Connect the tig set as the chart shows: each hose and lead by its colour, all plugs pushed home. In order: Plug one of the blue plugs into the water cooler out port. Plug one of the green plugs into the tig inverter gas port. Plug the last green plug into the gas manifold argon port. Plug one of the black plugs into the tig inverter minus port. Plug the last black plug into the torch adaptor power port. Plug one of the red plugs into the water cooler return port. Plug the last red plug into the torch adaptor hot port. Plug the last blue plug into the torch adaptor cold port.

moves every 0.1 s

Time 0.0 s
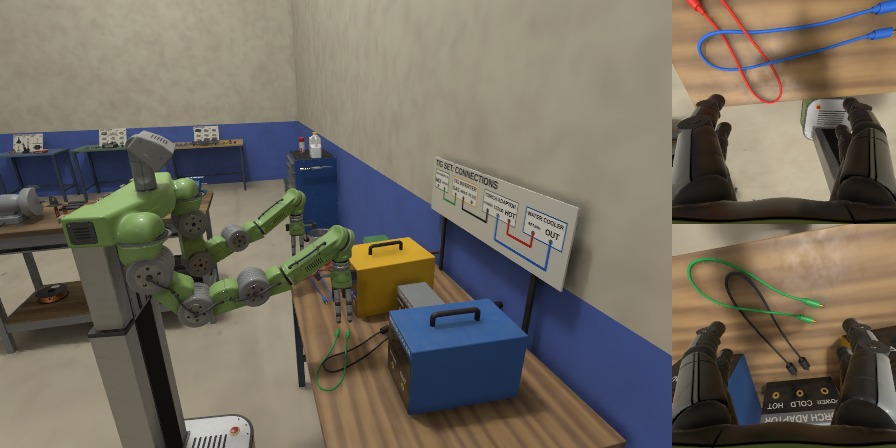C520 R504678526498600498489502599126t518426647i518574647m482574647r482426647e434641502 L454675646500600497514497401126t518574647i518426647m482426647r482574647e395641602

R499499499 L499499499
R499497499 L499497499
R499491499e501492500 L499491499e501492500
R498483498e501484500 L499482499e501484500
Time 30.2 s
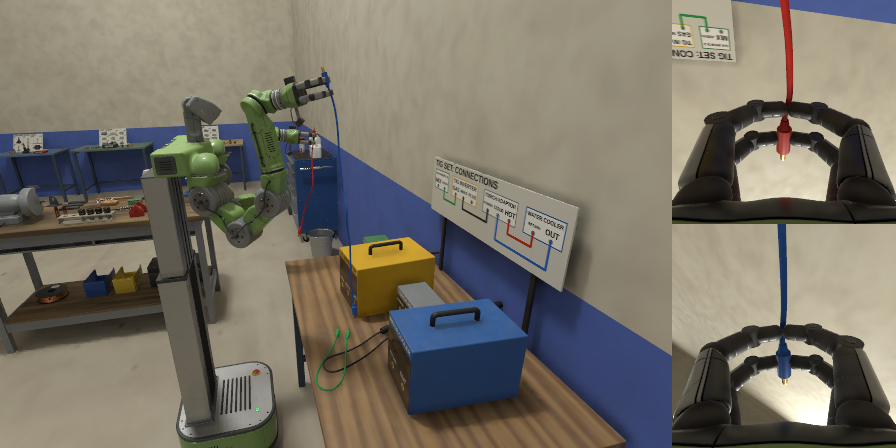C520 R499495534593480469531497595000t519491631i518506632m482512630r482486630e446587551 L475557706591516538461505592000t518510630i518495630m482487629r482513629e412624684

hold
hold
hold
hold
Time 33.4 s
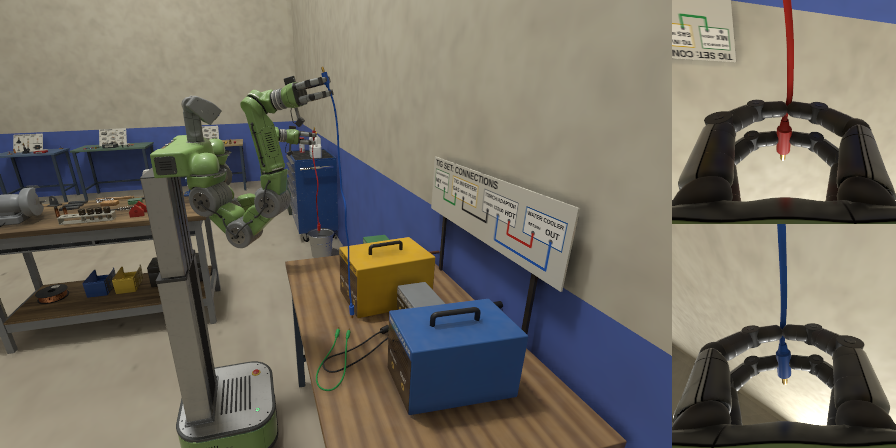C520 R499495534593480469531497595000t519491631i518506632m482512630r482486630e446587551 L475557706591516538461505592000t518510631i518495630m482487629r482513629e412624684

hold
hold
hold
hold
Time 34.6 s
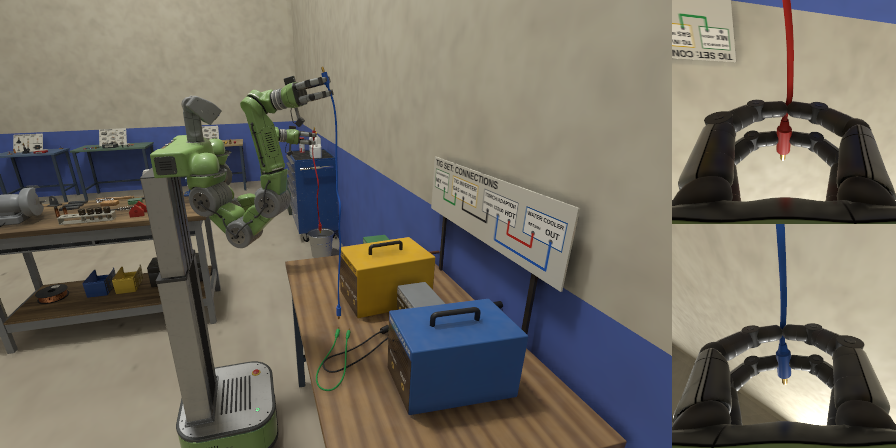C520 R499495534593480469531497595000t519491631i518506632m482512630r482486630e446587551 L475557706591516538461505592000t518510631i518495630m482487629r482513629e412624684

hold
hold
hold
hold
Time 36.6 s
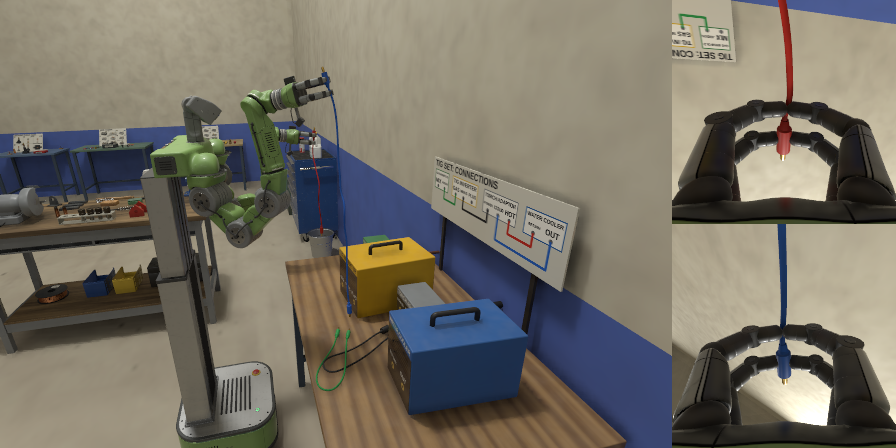C520 R499495534593480469531497595000t519491631i518507633m482512630r482486630e446587551 L475557706591516538461505592000t518510631i518495630m482487629r482513629e412624684

hold
hold
hold
hold
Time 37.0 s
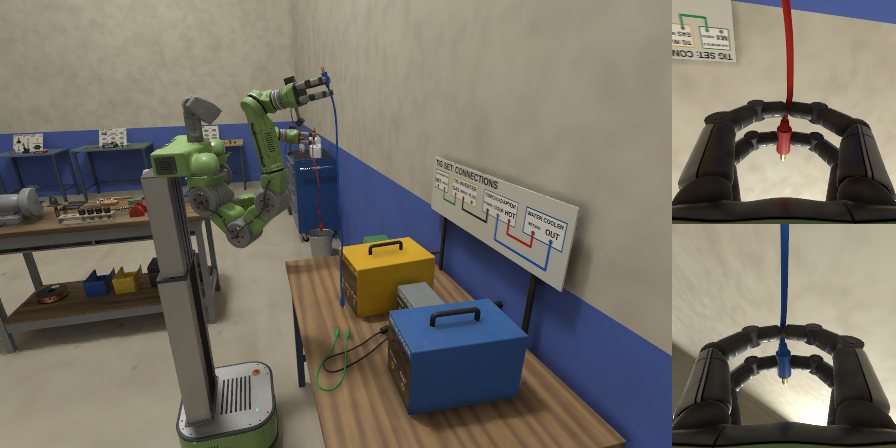C520 R499495534593480469531497595000t519491631i518507633m482512630r482486630e446587551 L475557706591516538461505592000t518510631i518495630m482487629r482513629e412624684

hold
hold
hold
hold
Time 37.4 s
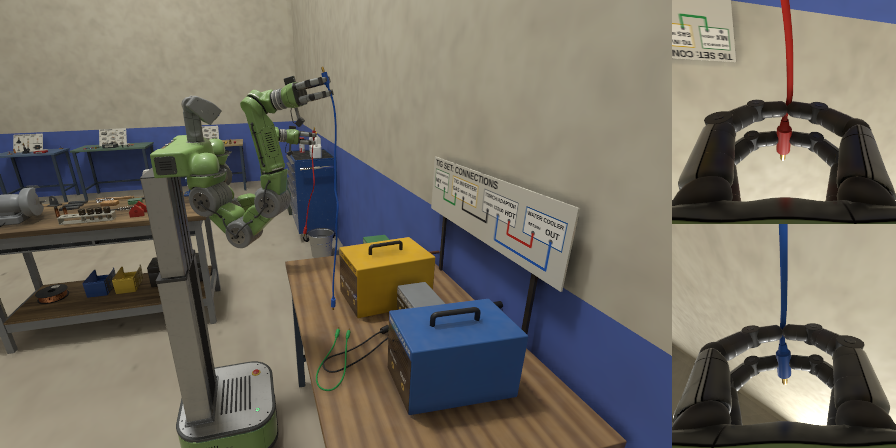C520 R499495534593480469531497595000t519491631i518507633m482512630r482486630e446587551 L475557706591516538461505592000t518510631i518495630m482487629r482513629e412624684

hold
hold
hold
hold
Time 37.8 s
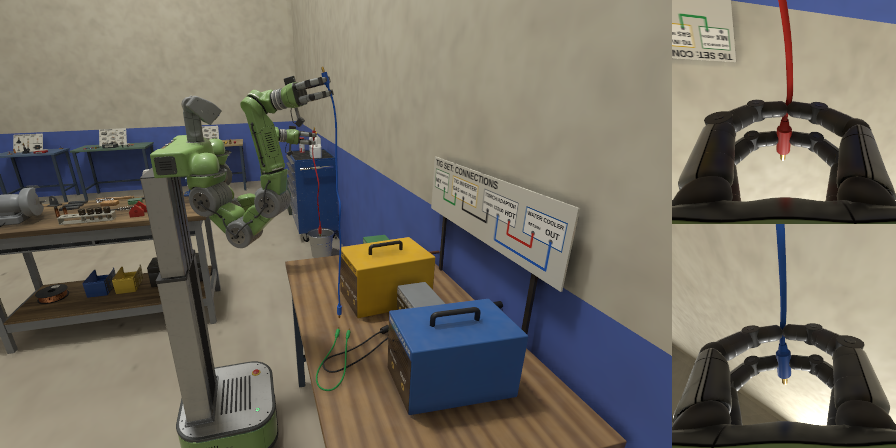C520 R499495534593480469531497595000t519491631i518507633m482512630r482486630e446587551 L475557706591516538461505592000t518510631i518495630m482487629r482513629e412624684

hold
hold
hold
hold
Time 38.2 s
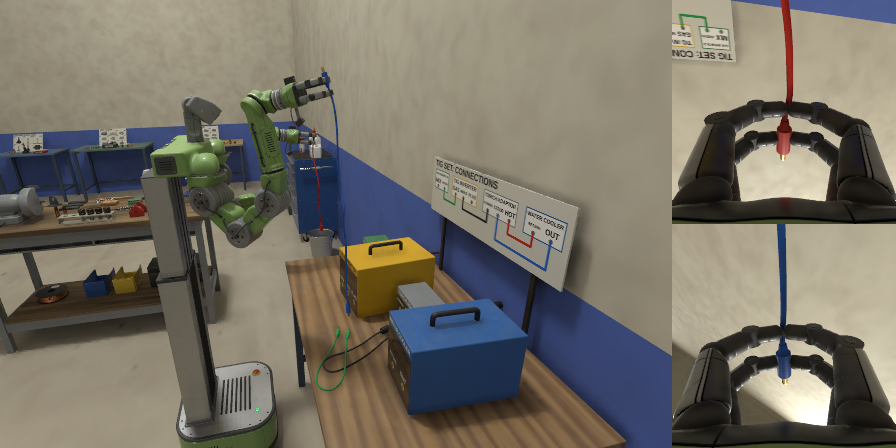C520 R499495534593480469531497595000t519491631i518507633m482512630r482486630e446587551 L475557706591516538461505592000t518510631i518495631m482487629r482513629e412624684

hold
Lt500479484r500471479
hold
hold
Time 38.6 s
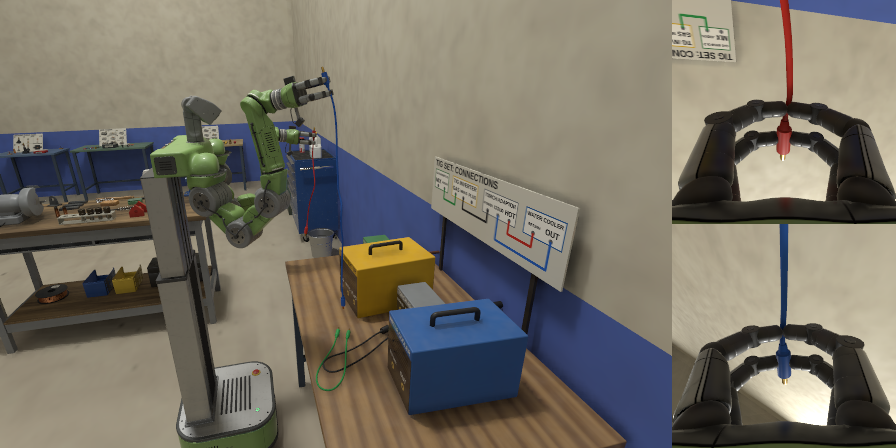C520 R499495534593480469531497595000t519491631i518507633m482512630r482486630e446587551 L475557706591516538461505592000t518510631i518495631m482487629r482513630e412624684

hold
hold
hold
hold
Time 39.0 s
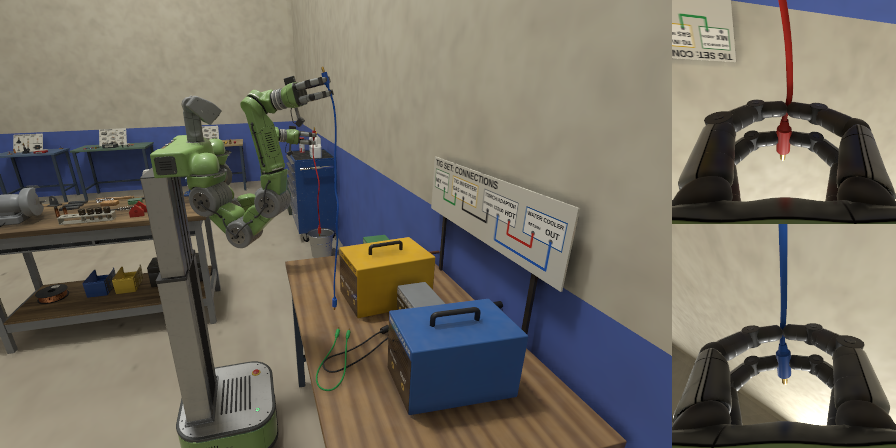C520 R499495534593480469531497595000t519491631i518507633m482512630r482486630e446587551 L475557706591516538461505592000t518510631i518495631m482487629r482513630e412624684

hold
hold
hold
hold
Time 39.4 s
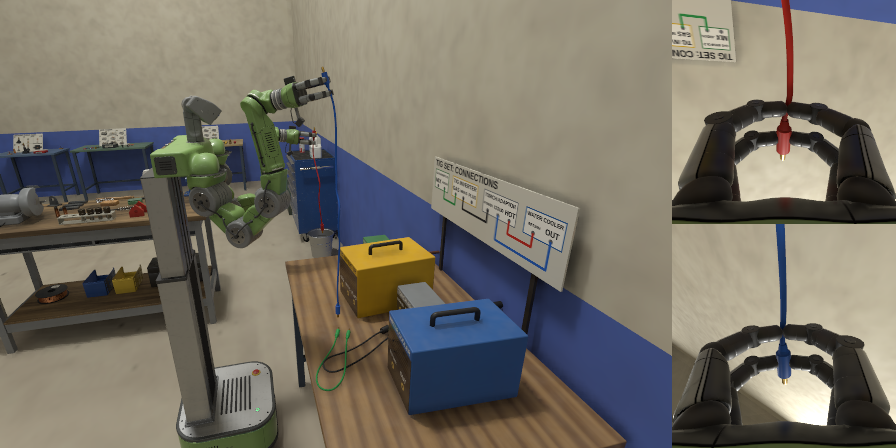C520 R499495534593480469531497595000t519491631i518507633m482512630r482486630e446587551 L475557706591516538461505592000t518510631i518495631m482487629r482513630e412624684

hold
hold
hold
hold
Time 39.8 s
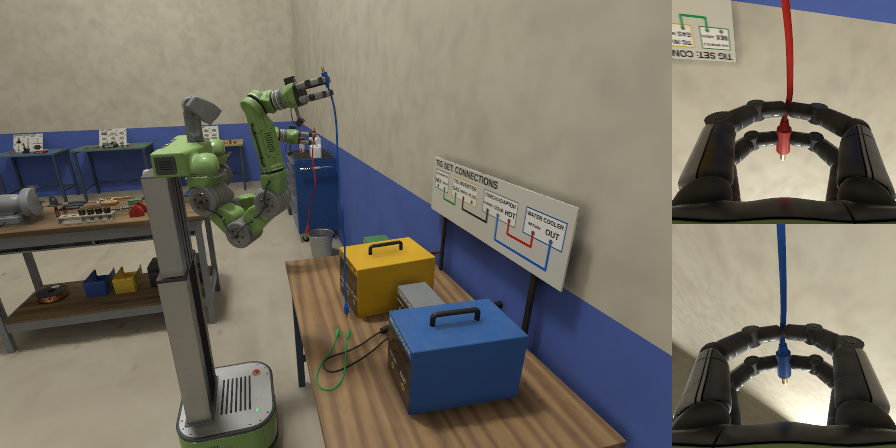C520 R499495534593480469531497595000t519491631i518507633m482512630r482486630e446587551 L475557706591516538461505592000t518510631i518495631m482487629r482513630e412624684

hold
hold
hold
hold
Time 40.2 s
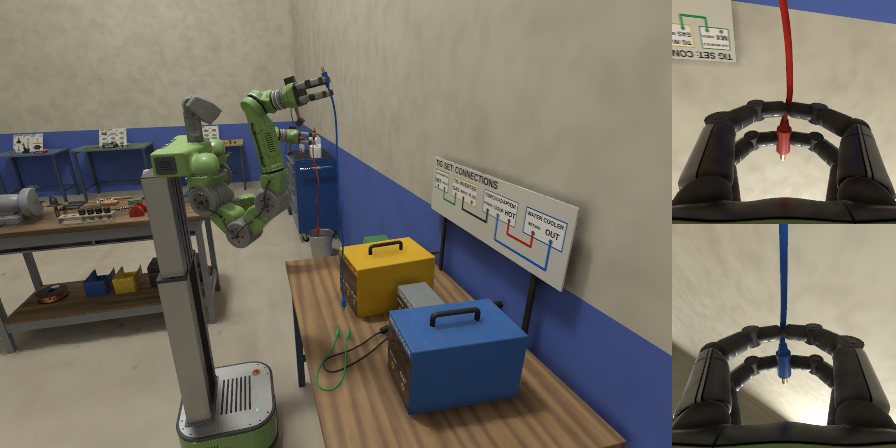C520 R499495534593480469531497595000t519491631i518507633m482512630r482486630e446587551 L475557706591516538461505592000t518510631i518495631m482487629r482513630e412624684

hold
hold
hold
hold
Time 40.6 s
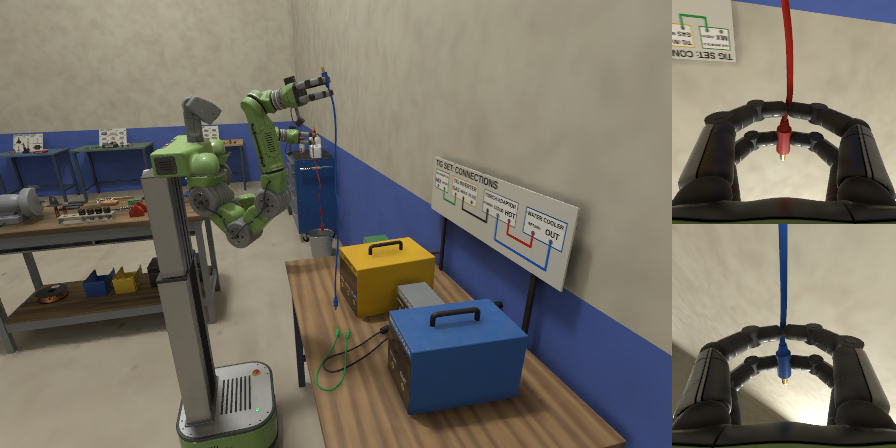C520 R499495534593480469531497595000t519491631i518507633m482512630r482486630e446587551 L475557706591516538461505592000t518510631i518495631m482487629r482513630e412624684

hold
hold
hold
hold
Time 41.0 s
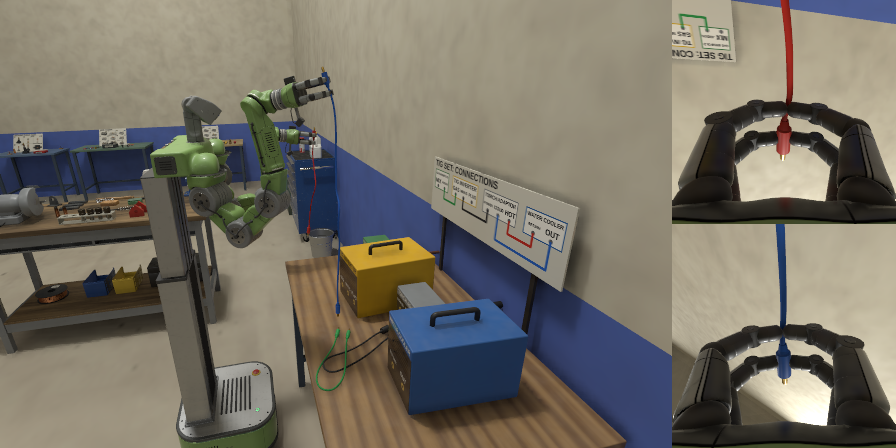C520 R499495534593480469531497595000t519491631i518507633m482512630r482486630e446587551 L475557706591516538461505592000t518510631i518495631m482487629r482513630e412624684

hold
hold
L510504499499501501500
L523508496499503502500
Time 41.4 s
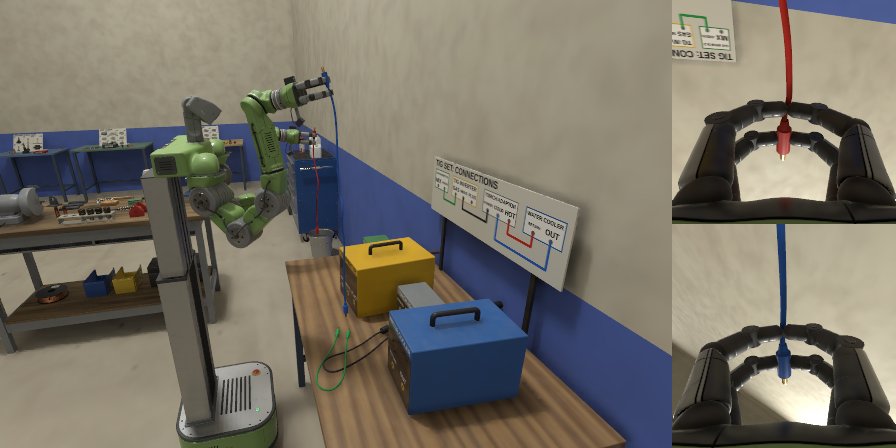C520 R499495534593480469531497595000t519491631i518507633m482512630r482486630e446587551 L477558706591517538461505592000t518510631i518495631m482487629r482513630e413624684

L533512494499504503500
L536514493498505503500
L533516493498505503500
L527515492498505503500
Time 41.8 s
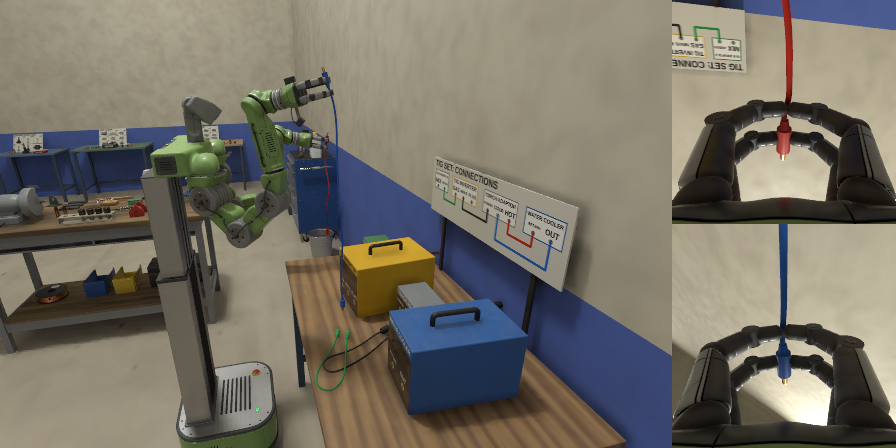C520 R500495534593481469531497595000t519491631i518507633m482512630r482486630e446587551 L492564703592522531467506594000t518510631i518495631m482487629r482513630e417625683

L523514487498505503500
L521513482498505503500
L521513477499505503500
L522513473499506503500
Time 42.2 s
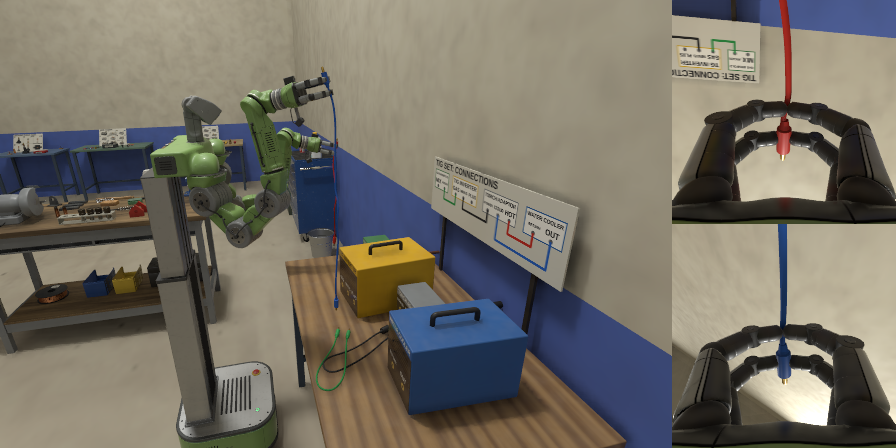C520 R499495534593480469531497595000t519491631i518507633m482512630r482486630e446587551 L502570696593527524473507596000t518510631i518495631m482487629r482513630e419626679

L526513472499505503500
L529513473499505503500
L529515476499505503500
L527518480499505504500
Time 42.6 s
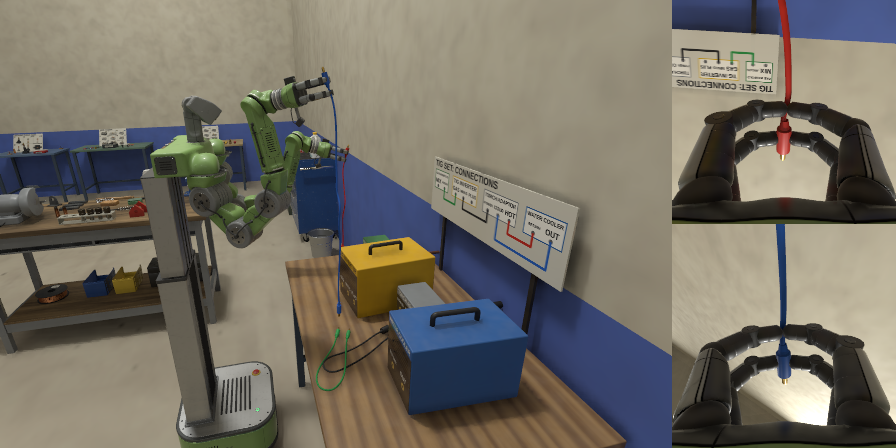C520 R499495534593480469531497595000t519491631i518507633m482512630r482486630e446587551 L514577684593532517480507598000t518510631i518495631m482487629r482513630e423626674

L519521485499504505500
L509523487499504505500
L494524484499504505500
L480522481499504505500
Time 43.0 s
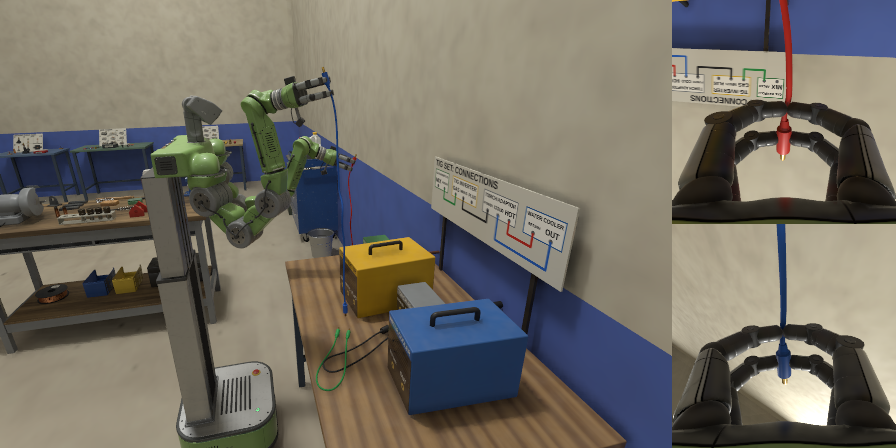C520 R500495534593480469531497595000t519491631i518507633m482512630r482486630e446587551 L519587677591539511485507599000t518510631i518495631m482487629r482513630e423628671

L469518478498504505500
L462514477498503504500e483514491
L458512477497503504500
L457513477497504504500
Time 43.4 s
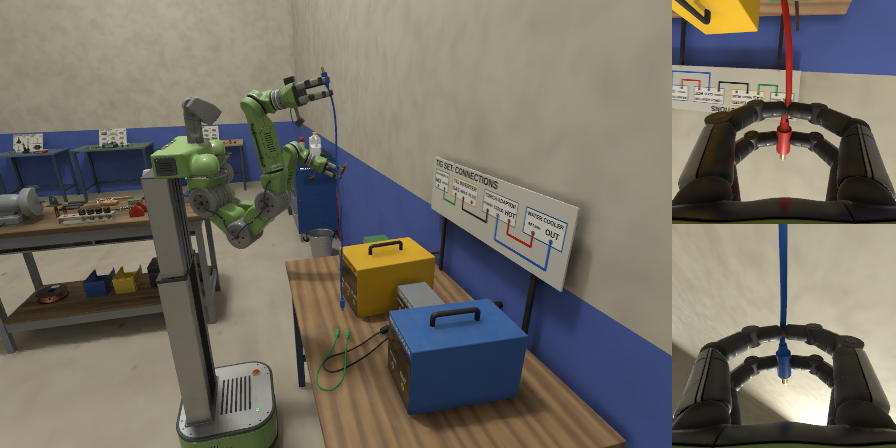C520 R499495534593480469531497595000t519491631i518507633m482512630r482486630e446587551 L507593668590544506489509599000t518510631i518495631m482487629r482513630e415635667

L456515478497504505500
L455519479497504507500
L455519480496504507500
L456520483496503508500
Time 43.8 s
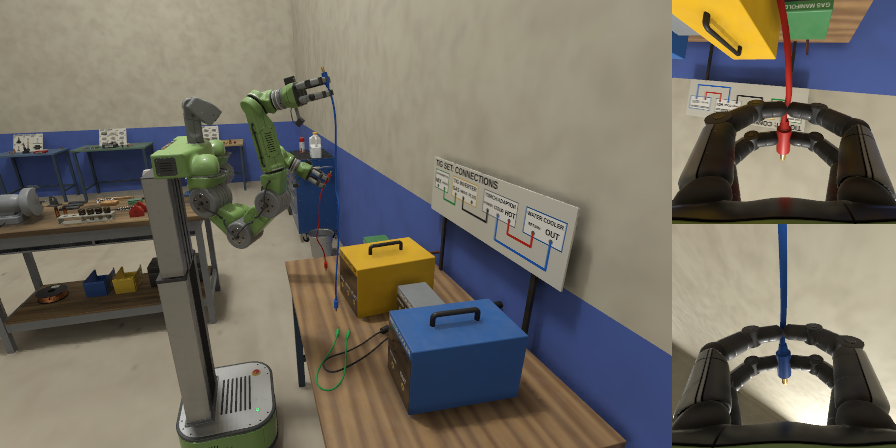C520 R499495534593480469531497595000t519491631i518507633m482512630r482486630e446587551 L487601657586551498494513599000t518510631i518495631m482487629r482513630e402640664

L458524487497502509500
L461530492498501511500
Rt500520484 L465537499499500513500
L469541506500499514500e469507504
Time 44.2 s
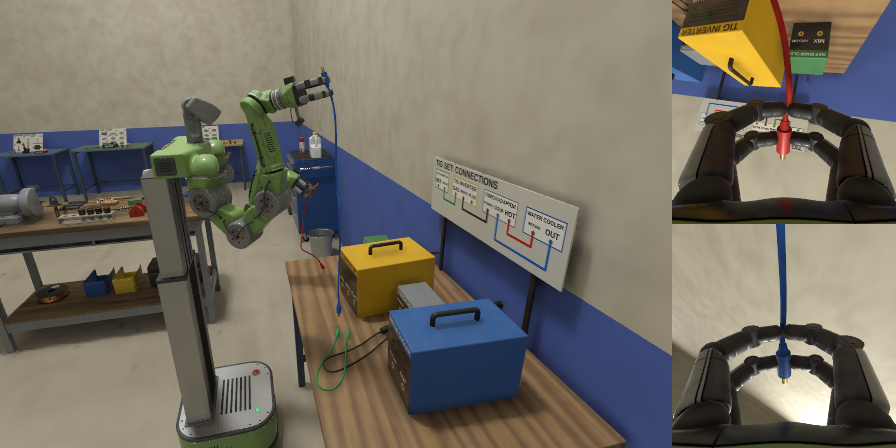C520 R499495534593480469531497595000t519491631i518507633m482512630r482486630e446587551 L471613653578562496493515599000t518510631i518495631m482487629r482513630e388644664

L471541510501498515500e472507505
L472540512501497515500
L474540516501496515500
L475540520501496516500
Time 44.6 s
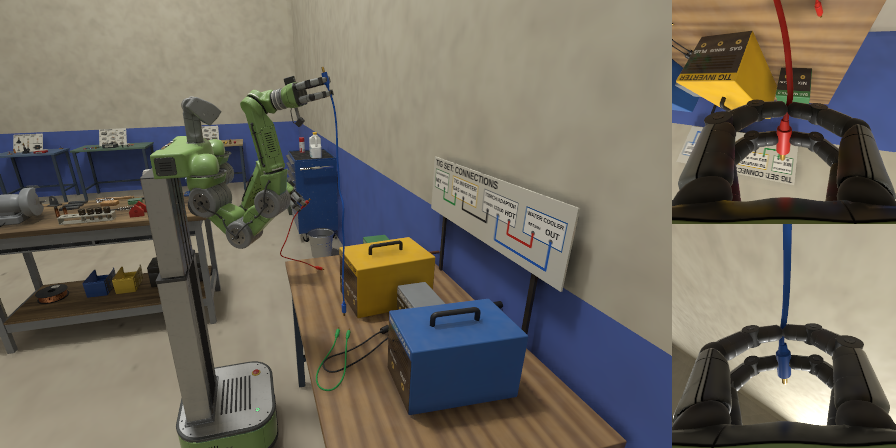C520 R499495534593480469531497595000t519492631i518506633m482512630r482486630e446587551 L459631658564577499487512598000t517511631i518495631m482487629r482513630e375647666

L476540523501495516500r500471478
L477540526502495516500
L479539526502495516500
L482538526501495516500
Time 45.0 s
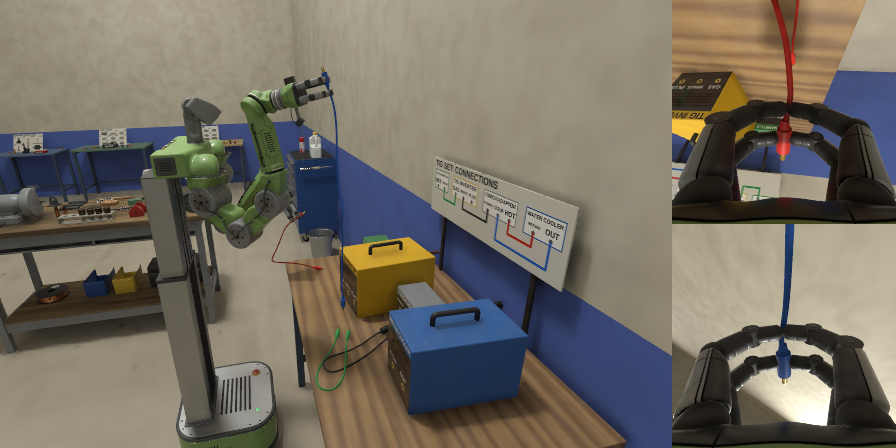C520 R499495534593480469531497595000t519492631i518506633m482512629r482486630e446587551 L451646667548588503479508597000t517511632i518495631m482487629r482513630e366646667

L486538528501496516500
L490540531500497517500
L493540532500497518500
L496540531500497517500e517499505
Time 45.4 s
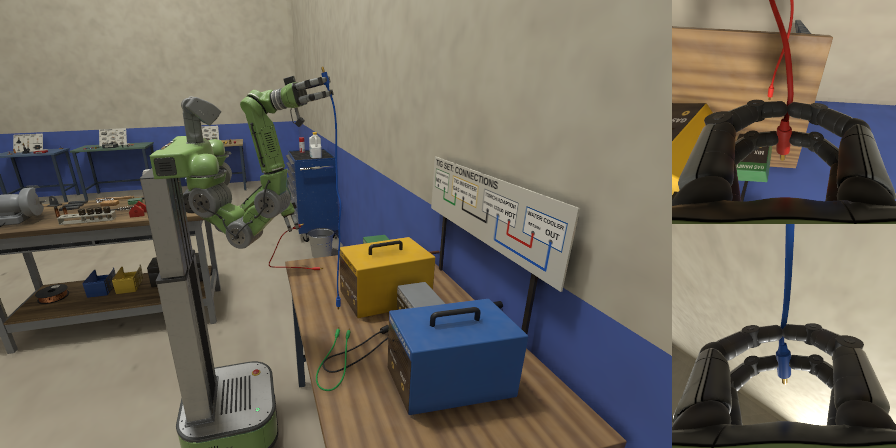C520 R499495534593480469531497595000t519492631i518506633m482512629r482486630e446587551 L445665680521598505472501596000t517511632i518495631m482487629r482513630e367644667

L504537528500498514500
L513535525500499511500
L524533521500500507500e532504510
L533533517500500504500
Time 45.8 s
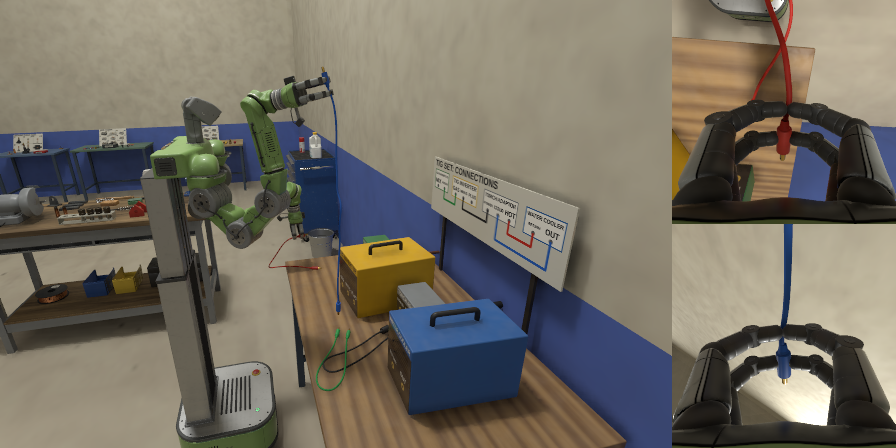C520 R499495534593480469531497595000t519492631i518506633m482512629r482486630e446587551 L450681691504600504471498596000t517511632i518495631m482487629r482513630e378646671

L538533515500500502500
L540530514500501501500
L538526512500501501500
L536523511501501500500
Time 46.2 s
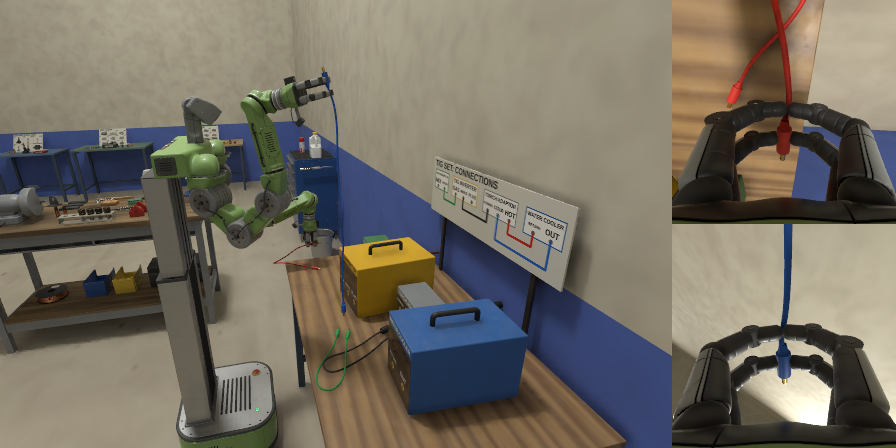C520 R499495534593480469531497595000t519492631i518506632m482512629r482486630e446587551 L466694697498600502472498596000t517510632i518495631m482487629r482513630e394649676

L534519509501501499500
L532516507501502498500
L531515505
L531517504
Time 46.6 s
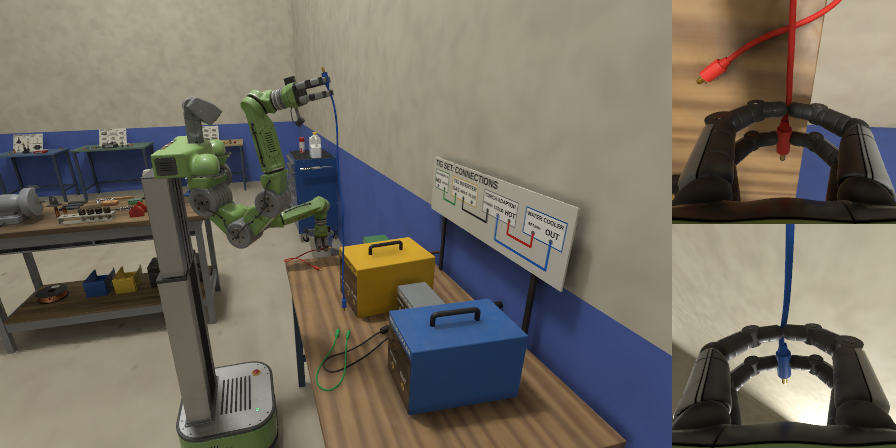C520 R499495534593480469531497595000t519492631i518506632m482512629r482486630e446587551 L479703700498600502473497596000t517510632i518495631m482487629r482513630e406648680

L529517504501501498500
L526515504
L521512503501501498500
L516509501
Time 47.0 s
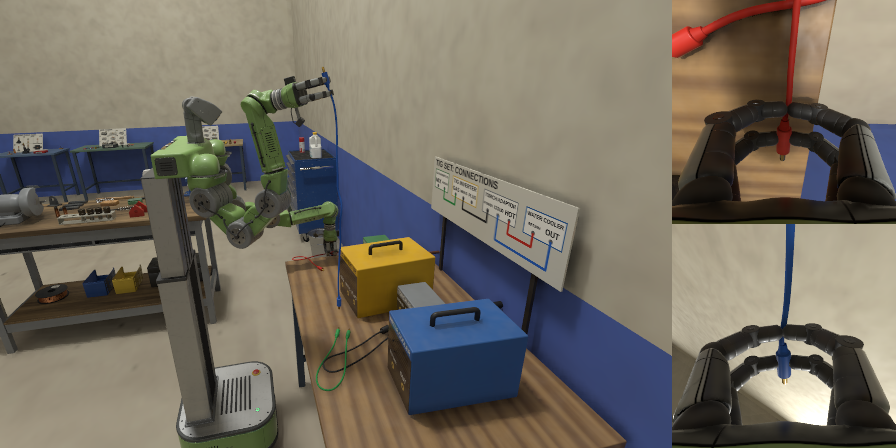C520 R499495534593480469531497595000t519492631i518506632m482512629r482486630e446587551 L490710702498600503474497597000t517510632i518495631m482487629r482513630e416646682

L514510501
L513511501
L511510501
L509507501
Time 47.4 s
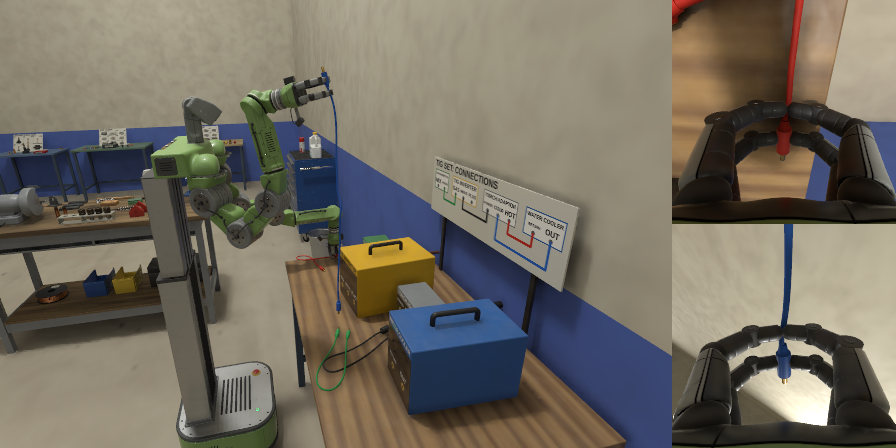C520 R499495534593480469531497595000t519492631i518506632m482512629r482486630e446587551 L495715703498600503475497597000t517510632i518495631m482487629r482513630e422643683

L505503501
L502500500
L500499500
hold
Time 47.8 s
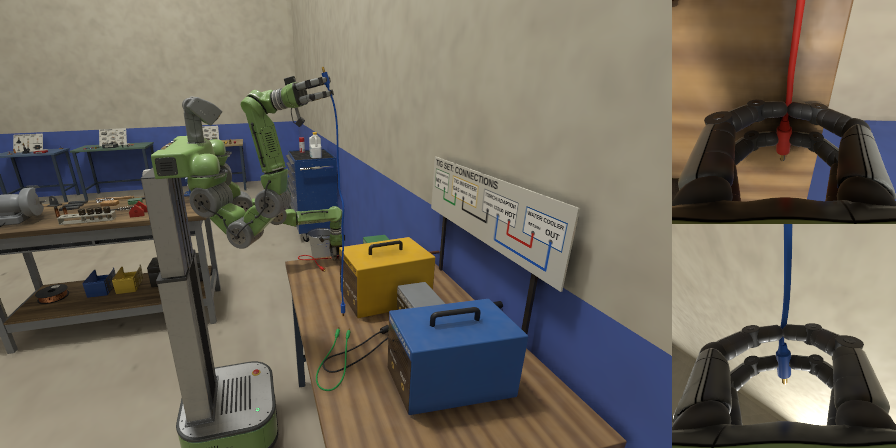C520 R499495534593480469531497595000t519492631i518506632m482512629r482486630e446587551 L497716703499600503475497597000t517510632i518495631m482487629r482513630e423643683

hold
hold
hold
hold
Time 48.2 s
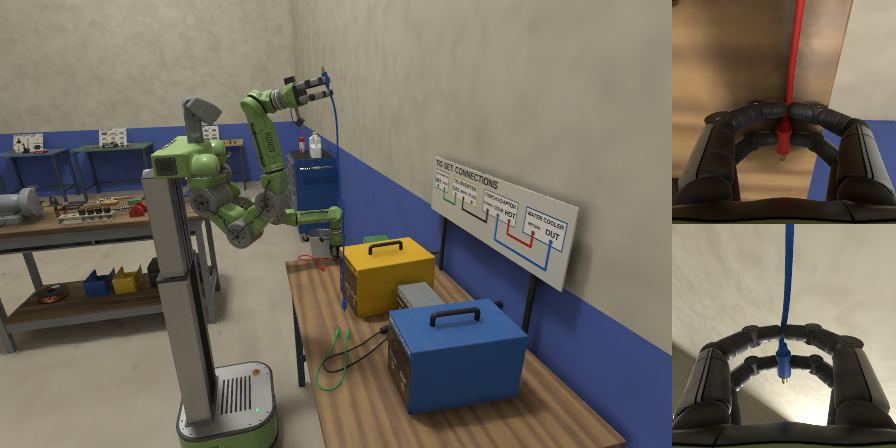C520 R499495534593480469531497595000t519492631i518506632m482512629r482486630e446587551 L497716703499600503475497597000t517510632i518495631m482487629r482513630e423643683

hold
hold
hold
hold
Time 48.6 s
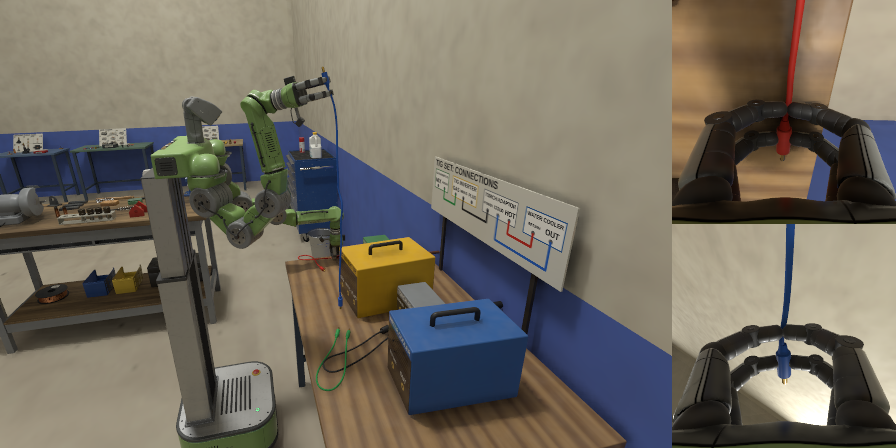C520 R499495534593480469531497595000t519492631i518506632m482512629r482486630e446587551 L497716703499600503475497597000t517510632i518495631m482487629r482513630e423643683

hold
hold
hold
hold
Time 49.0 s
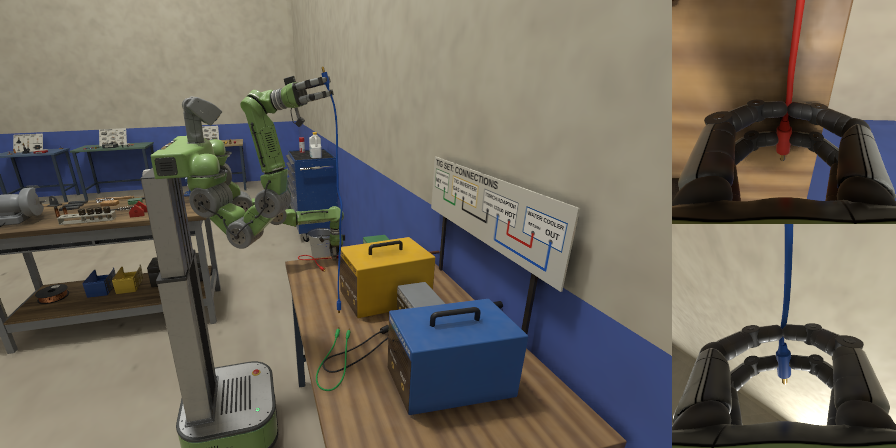C520 R499495534593480469531497595000t519492631i518506632m482512629r482486630e446587551 L497716703499600503475497597000t517510632i518495631m482487629r482513630e423643683

hold
hold
hold
hold
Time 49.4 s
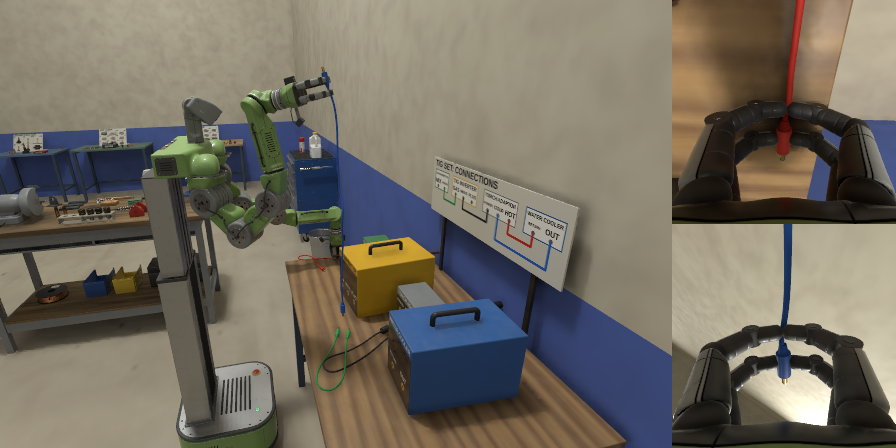C520 R499495534593480469531497595000t519492631i518506632m482512629r482486630e446587551 L497716703499600503475497597000t517510632i518495631m482487629r482513630e423643683

hold
hold
hold
hold
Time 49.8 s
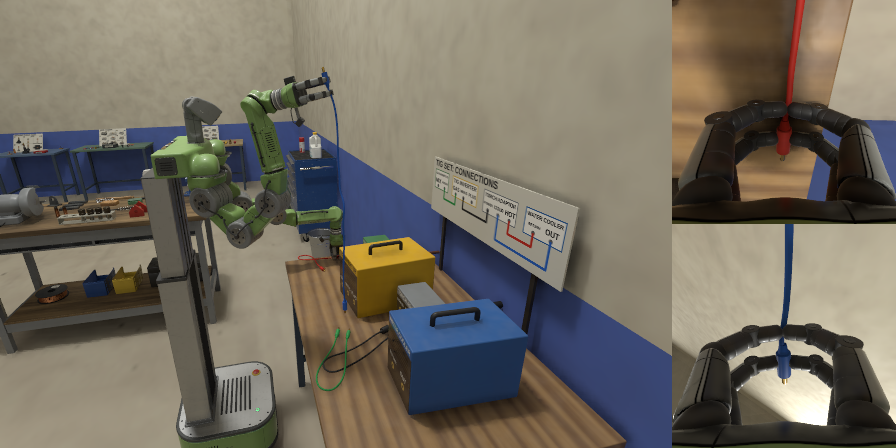C520 R499495534593480469531497595000t519492631i518506632m482512629r482486630e446587551 L497716703499600503475497597000t517510632i518495631m482487629r482513630e423643683

hold
hold
hold
hold
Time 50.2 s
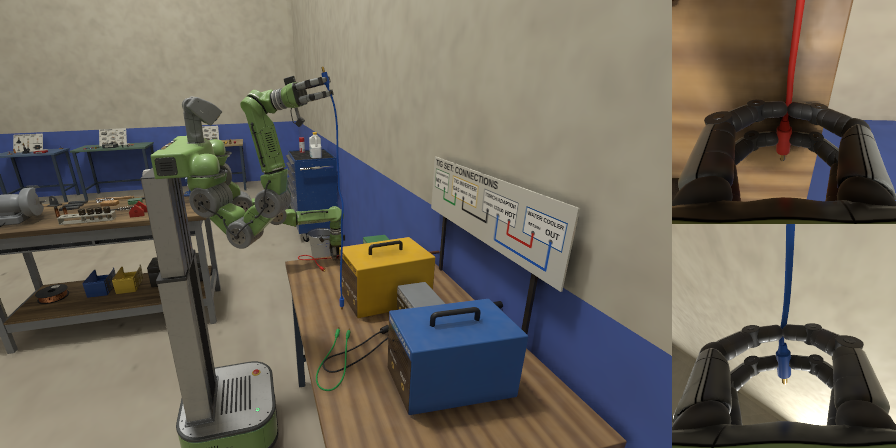C520 R499495534593480469531497595000t519492631i518506632m482512629r482486630e446587551 L497716703499600503475497597000t517510632i518495631m482487629r482513630e423643683

hold
hold
hold
hold
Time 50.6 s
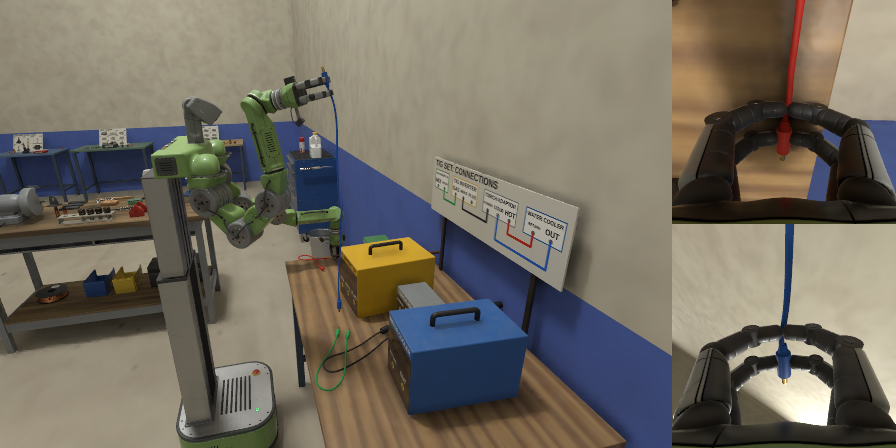C520 R499495534593480469531497595000t519492631i518506632m482512629r482486630e446587551 L497716703499600503475497597000t517510632i518495631m482487629r482513630e423643683

hold
hold
hold
hold
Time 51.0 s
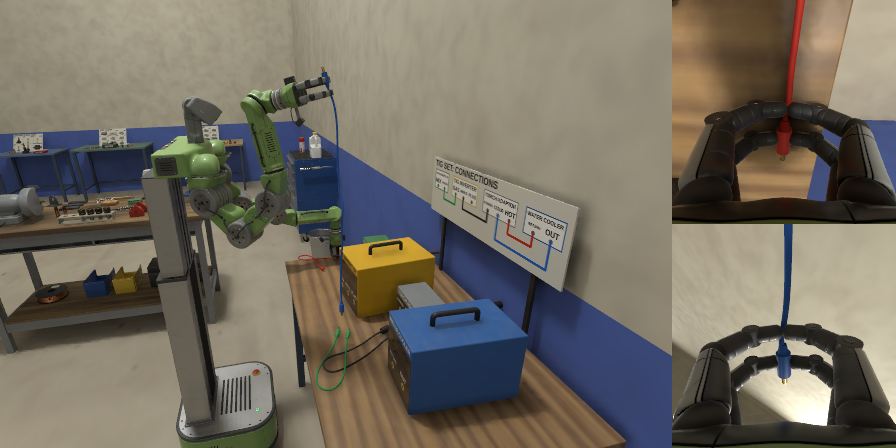C520 R499495534593480469531497595000t519492631i518506632m482512629r482486630e446587551 L497716703499600503475497597000t517510632i518495631m482487629r482513630e423643683

hold
hold
hold
hold
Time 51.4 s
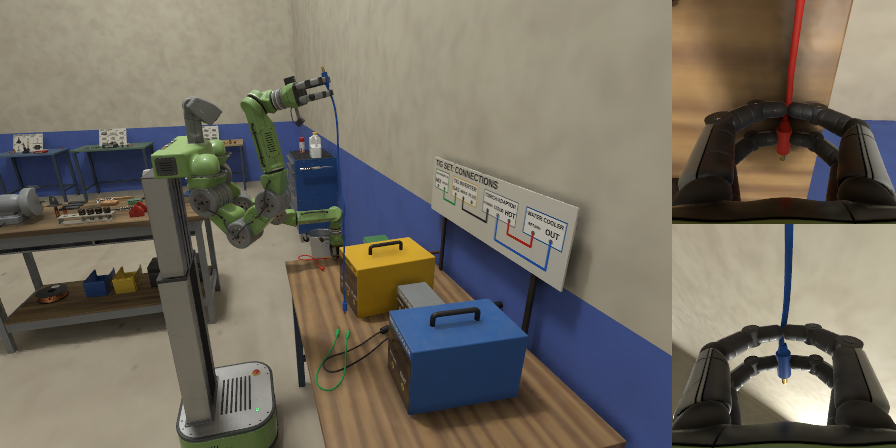C520 R499495534593480469531497595000t519492631i518506632m482512629r482486630e446587551 L497716703499600503475497597000t517510632i518495631m482487629r482513630e423643683

hold
hold
hold
hold
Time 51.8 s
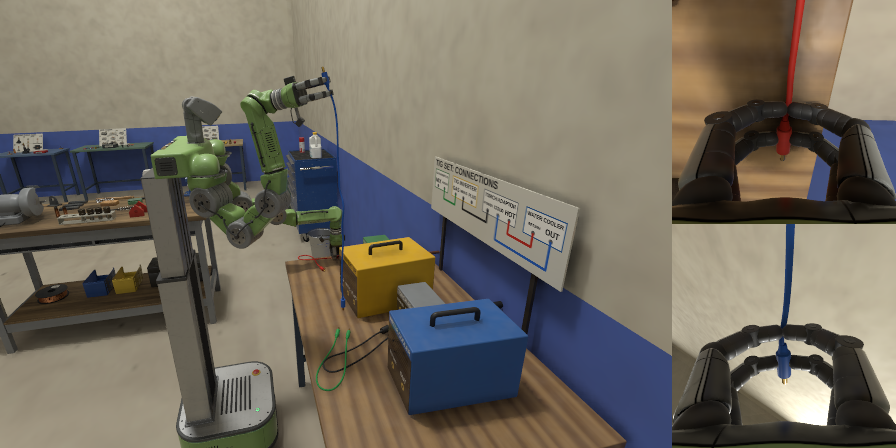C520 R499495534593480469531497595000t519492631i518506632m482512629r482486630e446587551 L497716703499600503475497597000t517510632i518495631m482487629r482513630e423643683

hold
hold
hold
hold
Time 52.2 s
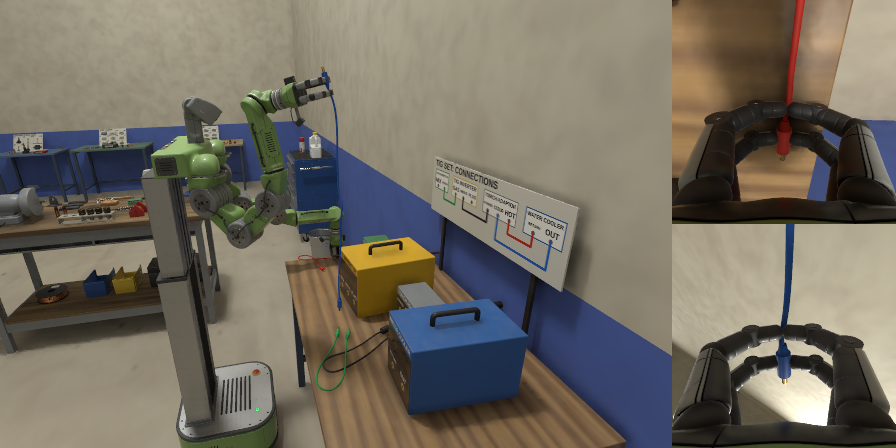C520 R499495534593480469531497595000t519492631i518506632m482512629r482486630e446587551 L497716703499600503475497597000t517510632i518495631m482487629r482513630e423643683

hold
hold
hold
hold
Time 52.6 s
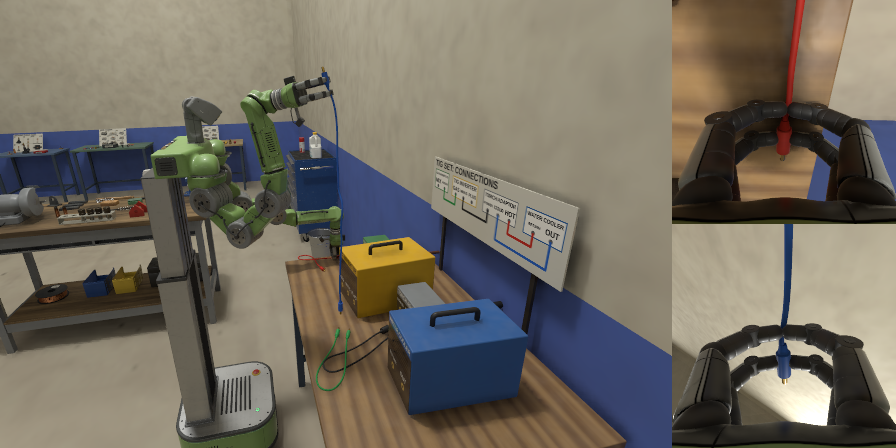C520 R499495534593480469531497595000t519492631i518506632m482512629r482486630e446587551 L497716703499600503475497597000t517510632i518495631m482487629r482513630e423643683

L503498495500504500500t501478482
L506498489500508500500
L509498486500510500500
L508500486500509500500i500530474m500529479
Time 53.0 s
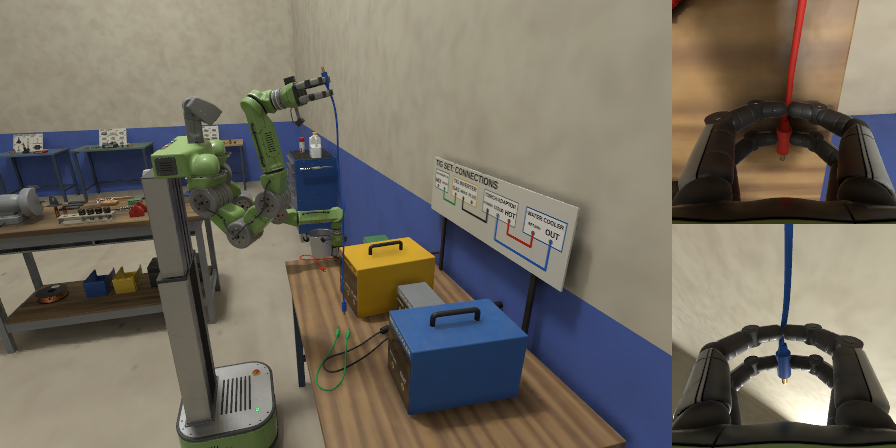C520 R499495534593480469531497595000t519492631i518506632m482512629r482486630e446587551 L499716700499600503482497598000t518510632i518495631m482487629r482513630e426641682

L506499490
L502500495500502499500i500529474m500528479
Lt501486488i500519483m500520486r500479486
Lt501503497i500498495m500502496r500497496
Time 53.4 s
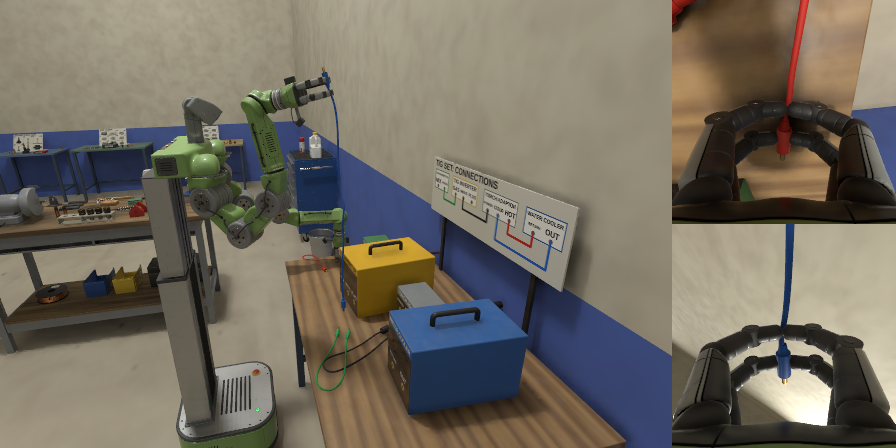C520 R499495534593480469531497595000t519492631i518506632m482512629r482486630e446587551 L502716697500600504489496599000t518510632i518495631m482487630r482513630e427640681

Lt501514500i500481500m500488501r500511501
Lt500517501i500478501m500486501r500514501
Li500480502m500485502r500514501
Lt500505501i500491501m500494501r500506501
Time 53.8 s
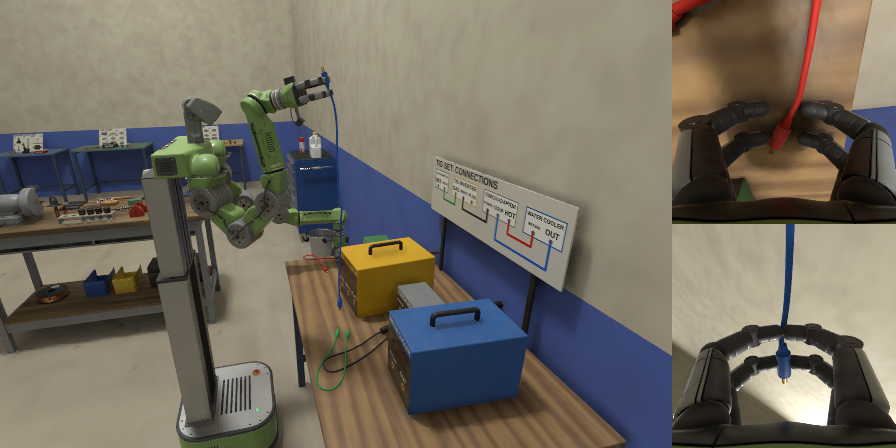C520 R499495534593480469531497595000t519492631i518506632m482512629r482486630e446587551 L502716697500600504489496599035t519526632i518476630m482475630r482525630e427640681

Lt500500499i500498500r500501500
Lm500501500
Lm500501500
hold
